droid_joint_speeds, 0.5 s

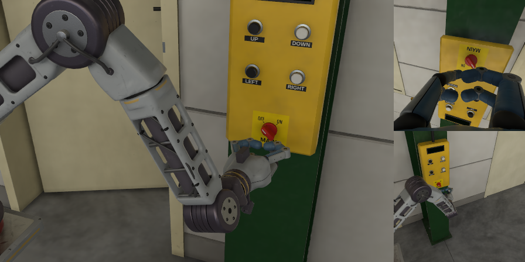R joints 82 46 108 108 81 104, 589 -577 219, 98 -21 0, 20 96 -17, 0, tips 0 0 147, 18 11 108, -18 11 108, -18 -11 108. Torso joints 445. Camera -229 -704 726, 82 29 -50, 34 -94 0

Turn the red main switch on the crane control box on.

[-0.10, 0.04, -0.06, 0.09, -0.05, 0.00, 1.00, 0.000, 0.000, 0.000, 0.000, 0.000, 0.000, 0.000, 0.000, 0.000, 0.000, 0.000, 0.000, 0.000]
